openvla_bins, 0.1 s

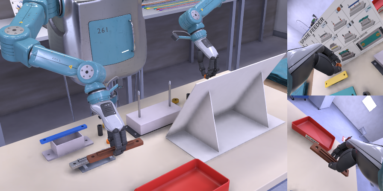R -79 148 1039, 3 89 45, 46 38 -80, 20, tips 14 28 124, 24 63 125, 6 63 125. L 245 -82 1404, 4 90 44, -67 -30 67, 9, tips 14 -31 124, 24 -55 126, 6 -54 125. Base. Camera 713, -3 -90 -44

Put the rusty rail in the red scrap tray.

128 141 117 128 128 128 14 128 128 128 128 128 128 128 128 128 128 128 128 128 128 128 0 128 128 128 128 128 128 128 128 128 128 128 128
